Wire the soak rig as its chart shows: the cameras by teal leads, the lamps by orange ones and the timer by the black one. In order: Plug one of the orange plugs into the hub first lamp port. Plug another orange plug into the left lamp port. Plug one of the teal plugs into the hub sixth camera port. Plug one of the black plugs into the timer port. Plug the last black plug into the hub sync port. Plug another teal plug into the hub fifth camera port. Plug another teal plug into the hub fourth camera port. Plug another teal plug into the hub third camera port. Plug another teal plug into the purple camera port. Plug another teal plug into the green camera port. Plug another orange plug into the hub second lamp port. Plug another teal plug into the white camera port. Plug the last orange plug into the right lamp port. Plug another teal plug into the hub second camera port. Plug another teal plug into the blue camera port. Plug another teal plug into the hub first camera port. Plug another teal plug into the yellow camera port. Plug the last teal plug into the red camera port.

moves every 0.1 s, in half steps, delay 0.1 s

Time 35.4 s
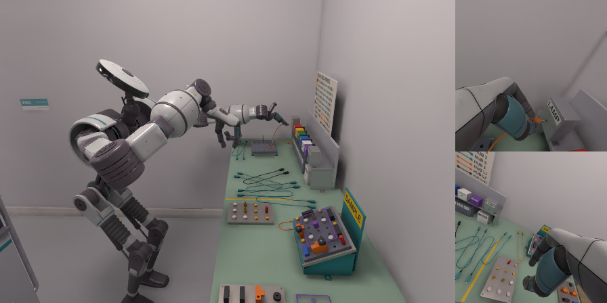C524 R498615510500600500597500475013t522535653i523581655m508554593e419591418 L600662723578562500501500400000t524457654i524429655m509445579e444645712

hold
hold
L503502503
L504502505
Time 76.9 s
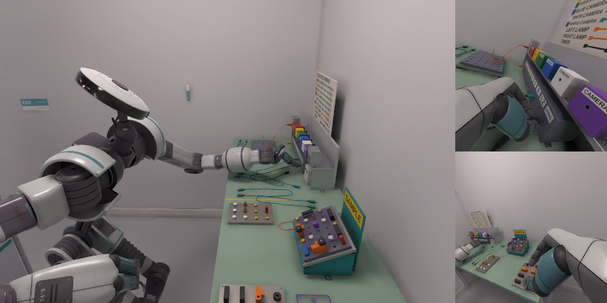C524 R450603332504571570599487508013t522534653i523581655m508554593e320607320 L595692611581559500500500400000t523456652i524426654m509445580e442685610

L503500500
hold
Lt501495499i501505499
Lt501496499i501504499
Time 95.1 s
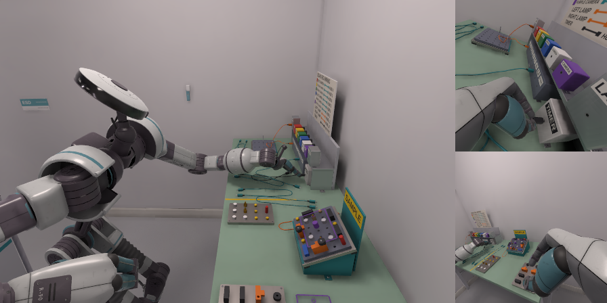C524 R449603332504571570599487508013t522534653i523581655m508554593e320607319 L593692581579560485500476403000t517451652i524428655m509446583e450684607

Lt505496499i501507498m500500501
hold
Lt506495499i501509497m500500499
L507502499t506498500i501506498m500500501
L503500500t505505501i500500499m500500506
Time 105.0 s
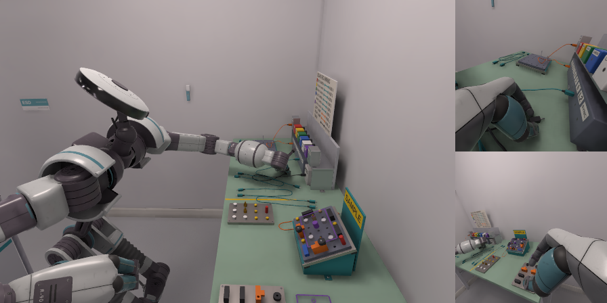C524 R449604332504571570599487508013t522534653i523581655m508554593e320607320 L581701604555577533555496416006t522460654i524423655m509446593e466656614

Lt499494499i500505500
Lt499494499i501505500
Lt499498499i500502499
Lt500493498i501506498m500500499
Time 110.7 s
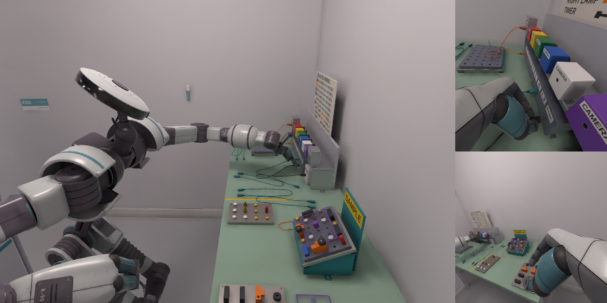C524 R450603332504571570599487508013t522534653i523581655m508554593e320607320 L595691612560578482498479402000t523456653i524427655m509445579e452643629

L506502500e506496498
L504502499
L503500500
Li501508497
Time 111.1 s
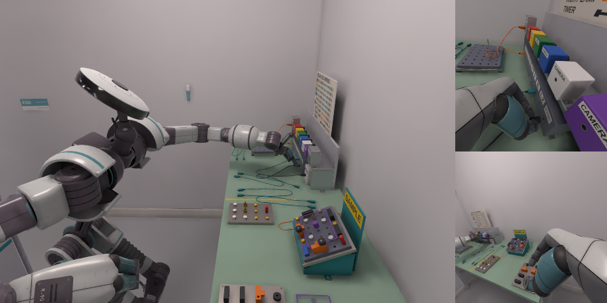C524 R450603332504571570599487508013t522534653i523581655m508554593e320607320 L596691612560578482498479402000t523455653i524427655m509445579e453642628

Lt502492498i502510497
Lt502490497i502511496
Lt502488497i502512497
L503500500t502485495i502515495
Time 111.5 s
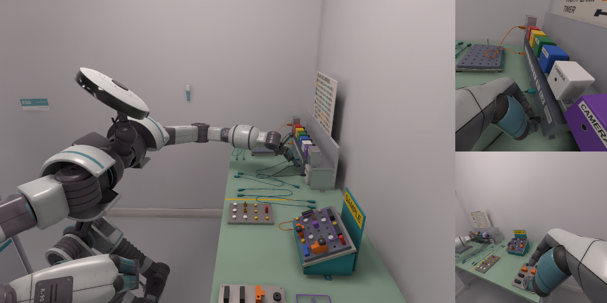C524 R450603332504571570599487508013t522534653i523581655m508554593e320607320 L596692612560578482498479402000t523456653i524427655m509445579e453642628

L506500498
L509502498
L511504498t503486496
L511504498
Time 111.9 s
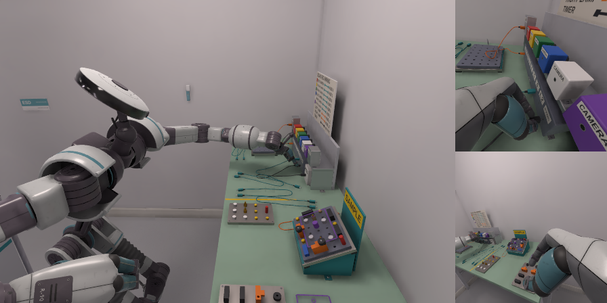C524 R449603332504571570599487508013t522534653i523581655m508554593e320607320 L597692612560578482498479402000t522455653i524427655m509445579e453643628

hold
hold
L502502499t503489497i502511496
L500500500t501496499i501504499
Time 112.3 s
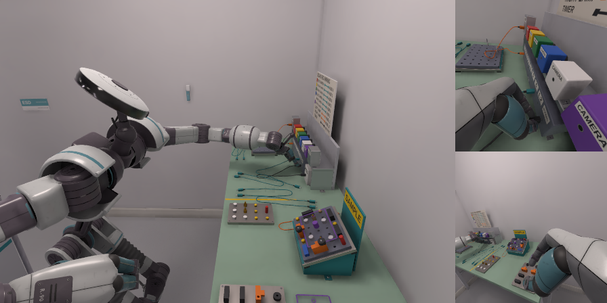C524 R449603332504571570599487508013t522534653i523581655m508554593e320607320 L597692612560578482498479402000t522455653i524428655m509445579e454643627

Lt499500500i500499500
Lt500501500
Lt500501500
L498502501i500500499
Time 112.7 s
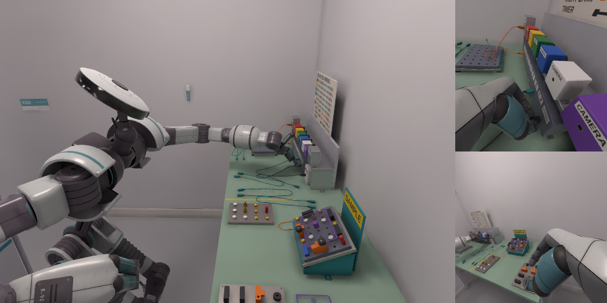C524 R450603332504571570599487508013t522534653i523581655m508554593e320607320 L597691612560578482498479402001t522456653i524426655m509445579e454643628

L489506502t500503500i499497500
L480508502t500498500i500501500m499501514
L479506503t500494498i501505499m500501512
L484502500t500491498i501509498m500500505
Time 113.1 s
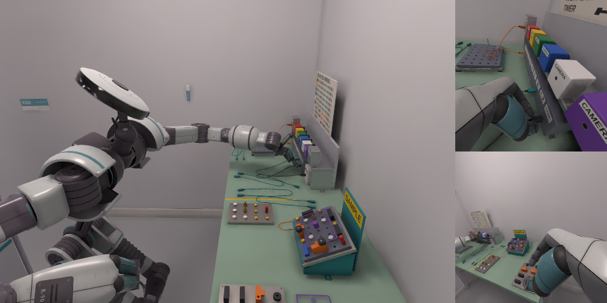C524 R450604332504571570599487508013t522534653i523581655m508554593e320607320 L596693612560578482498479402003t522459653i524424655m509445581e452642629

Lt500492498i501508498m500500496
Lt501494498m500500496
Lt500498500i500501500m500500496
L500502500t500499500m500500496
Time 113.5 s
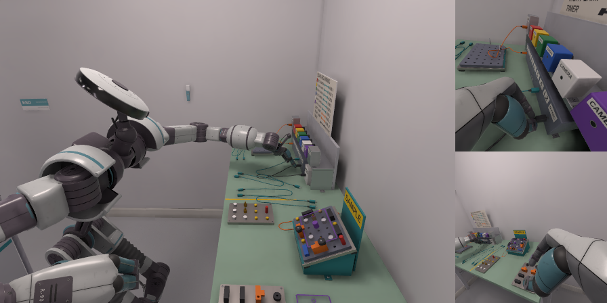C524 R450603332504571570599487508013t522534653i523581655m508554593e320607320 L593693612560578482498479402000t522452652i525431654m509446586e451642630

hold
Lt500498500m500499499
hold
hold
L506500500i500502500
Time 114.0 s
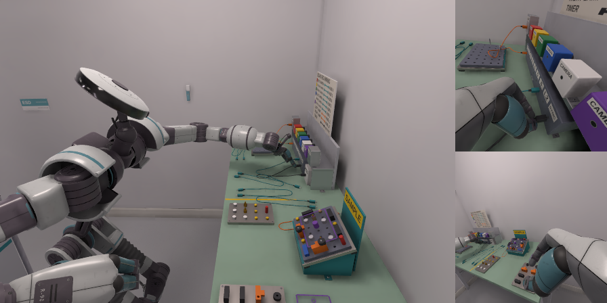C524 R450603332504571570599487508013t522534653i523581655m508554593e320607320 L593693612560578482498479402000t522452653i525430654m509445582e451642630

L510498499t500498499
L514500498t500497499i500503499
L516500497t501496499i501504499
L517502495
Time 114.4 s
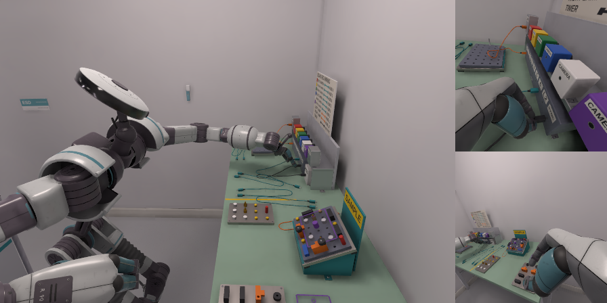C524 R449603332504571570599487508013t522534653i523581655m508554593e320607319 L594693612560578482498479402000t521452652i524430654m509445583e451642629

L519502494
hold
L514502495t504495499i501507498
Lt506494499i501508498
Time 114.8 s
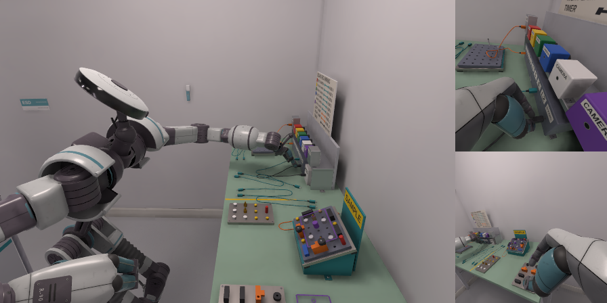C524 R449603332504571570599487508013t522534653i523581655m508554593e320607319 L596692612560578482498479402000t516452652i524428655m509445583e453643628

Lt506493498i501509497m500500499
Lt507492498i502510497
L509502498t507493499i502509497
L503500500t507500500i501503498m500501504
L502500499t506507501i499497499m500500506
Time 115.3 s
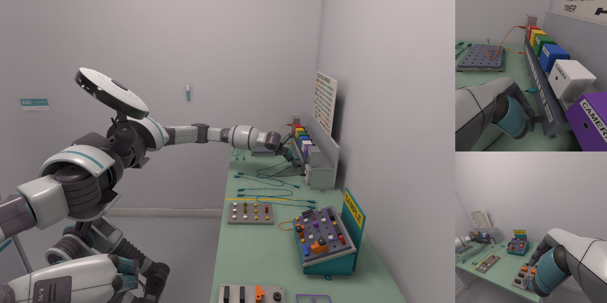C524 R449603332504571570599487508013t522534653i523581655m508554593e320607320 L596692612560578482498479402000t515452652i525428655m509445582e453643628

Lt506509501i499495500m500503507
Lt506508501i499494501m500502505
Lt503506501i499496501m500501504
L496500501t500502500i499499500
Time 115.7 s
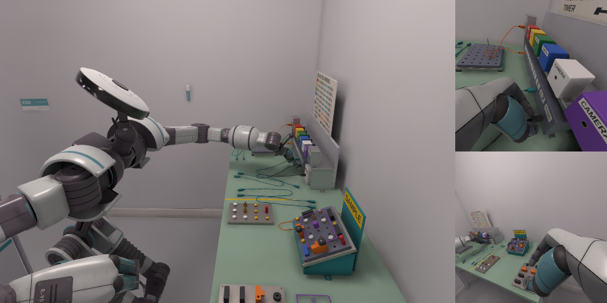C524 R450604332504571570599487508013t522534653i523581655m508554593e320607320 L596692611560578482498479402005t522461653i524423655m509447590e453643628

L489502502t499500500m500499502
L487504503t499494500i501504500m500499502
L490504504i501505500
L494504502t500495500i501505500
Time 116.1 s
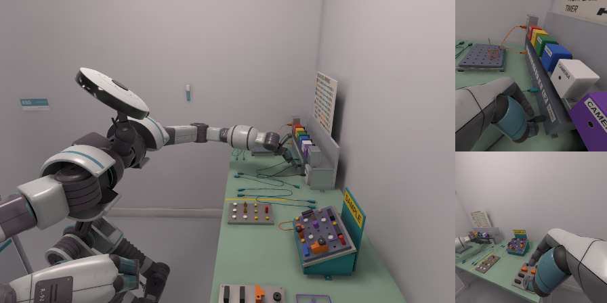C524 R450603332504571570599487508013t522534653i523581655m508554593e320607320 L594693612560578482498479402004t521460653i524424655m509446592e451642629

L497502500t500495500i500506500
Lt500495500i500505500
Lt500495500i501505500
Lt500499500i501504500
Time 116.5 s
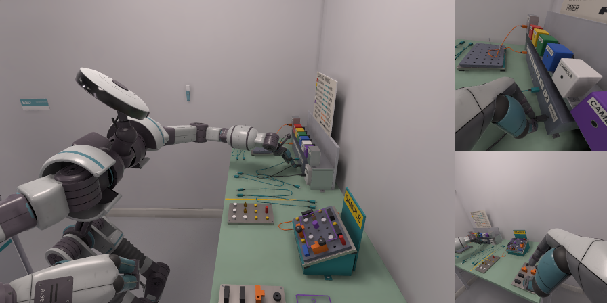C524 R450603332504571570599487508013t522534653i523581655m508554593e320607320 L594693612560578482498479402000t522455654i524430655m509446593e450642630

Lt500494498i501507498m500500499
Lt501489496i502511496m500500496
Lt501486496i502513496
L504500499i502513496m500500496
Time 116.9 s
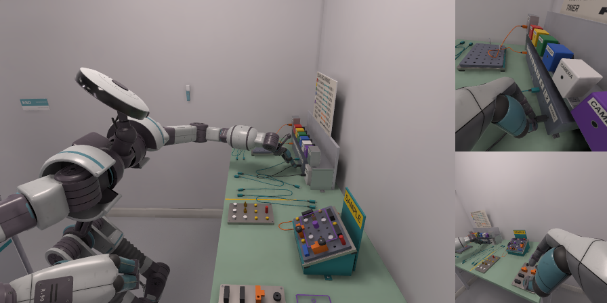C524 R450603332504571570599487508013t522534653i523581655m508554593e320607320 L593693612560578482498479402000t522453653i525432655m509446590e450642630

L510498499m500500496
L514498498m500500496
L519500497m500500496
L519502494
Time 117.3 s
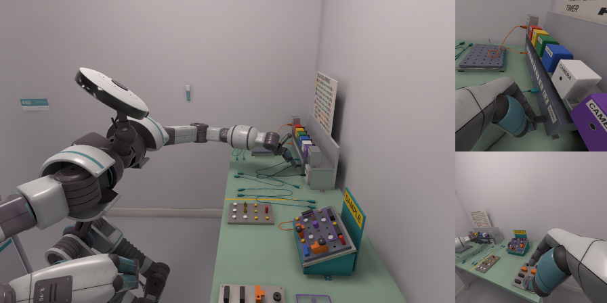C524 R449603332504571570599487508013t522534653i523581655m508554593e320607319 L594693613560578482498479402000t519453653i524432656m509446586e451643629

L520502493m500500496
hold
Lt504493498i501508497m500499497
Lm500499500
